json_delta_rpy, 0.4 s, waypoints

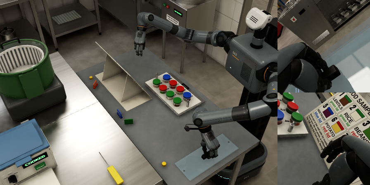R 523 -529 139, 0 0 -100, 70 71 0, 57, tips 17 9 124, 27 83 124, 6 83 125, -13 40 66. L 551 314 25, 1 0 -100, 14 -99 0, 14, tips 17 -32 123, 25 -63 125, 6 -63 124, -13 -40 58. Base. Camera 1240 1019 1349, -29 -67 -68, -90 43 -3

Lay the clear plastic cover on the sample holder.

{"right": {"position": {"x": -0.2, "y": -0.2, "z": 0.0}, "thumb": {"thumb_x": 0.1, "thumb_y": -0.5, "thumb_z": 0.0}, "index": {"index_x": 0.4, "index_y": -0.4, "index_z": 0.0}, "middle": {"middle_x": 0.0, "middle_y": 0.2, "middle_z": 0.0}, "ring": {"ring_x": -0.1, "ring_y": 0.0, "ring_z": 0.1}}, "left": {"position": {"x": 0.1, "y": 0.1, "z": 20.8}, "rotation": {"roll": -0.1, "pitch": 0.0, "yaw": 0.0}, "grip": 0.00, "thumb": {"thumb_x": 3.0, "thumb_y": -26.0, "thumb_z": -10.0}, "index": {"index_x": -1.0, "index_y": 14.0, "index_z": -5.0}, "middle": {"middle_x": 0.0, "middle_y": 12.0, "middle_z": -5.0}, "ring": {"ring_x": 0.0, "ring_y": -0.8, "ring_z": -1.4}}, "base": {"forward": -0.1, "left": 0.0, "turn_left": 0.0}}
